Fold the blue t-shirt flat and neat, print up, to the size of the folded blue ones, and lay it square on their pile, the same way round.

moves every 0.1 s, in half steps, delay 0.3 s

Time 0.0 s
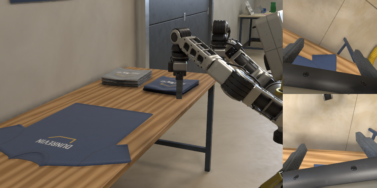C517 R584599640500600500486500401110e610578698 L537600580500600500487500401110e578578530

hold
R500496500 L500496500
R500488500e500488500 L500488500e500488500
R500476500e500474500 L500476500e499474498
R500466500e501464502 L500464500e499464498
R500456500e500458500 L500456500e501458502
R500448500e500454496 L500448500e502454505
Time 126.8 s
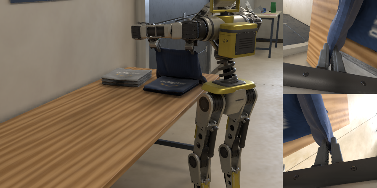C517 R583606830524573564529432567007e622527827 L531606852530573561470568433007e497561749

R497510493 L496510491
hold
hold
R500500500
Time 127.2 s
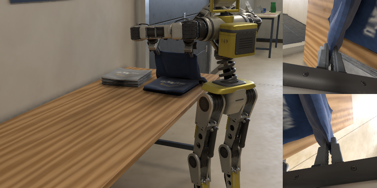C517 R582610827523574563529433568007e619530826 L530610849530574560470567432007e496563747

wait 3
R500502500 L500502500
R498506495498500501500 L498506495497498499500
R493510490 L495510489496498500500
R492514486498500501500 L493514485
R491516484498500501500 L493516484496500502500
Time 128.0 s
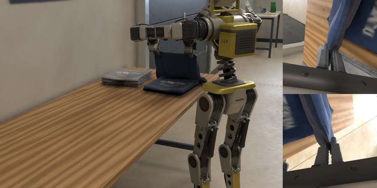C517 R582611826523574563529433568007e618530826 L530611849530574560470567432007e496563746

R490518483496500502500 L492518482
R491520480496500502500 L489520481496500500500
R490522478497500503500 L488522479496500500500
R488522477497498503500 L488522477496500502500
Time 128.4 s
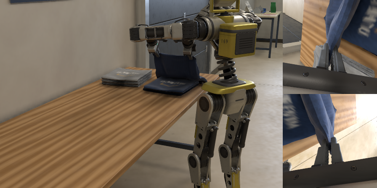C517 R580614824523575562530434569007e616532825 L528614846529576559470565430007e495564745

R488524477496498502500 L489524474495500502500
R487524475496500502500 L489526474
R488526473496500502500 L486526473496500502500
R488526473496500502500 L486526473496502500500
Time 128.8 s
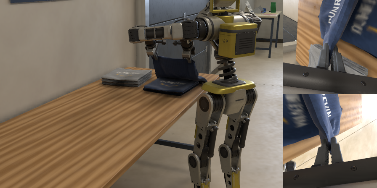C517 R578618819521577560531436571007e613536824 L526618842529577557470564429007e494565741

R486528473496500502500 L485526472494502501500
R485528472495500504500 L485528472
R485528472 L485528472496500502500
R484528470496498502500 L485528472496500502500
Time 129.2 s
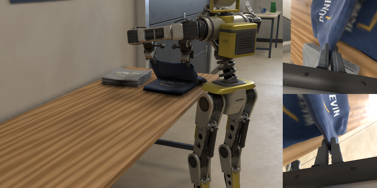C517 R575624814520579558531439572007e608540822 L523624836529579554469561427007e492567737

R484528470496498502500e484530490 L485528472496500502500
R485528472e489544494 L484528470496500500500
R485526472497500503500 L486528469496500500500
R485526472 L485528472496500502500
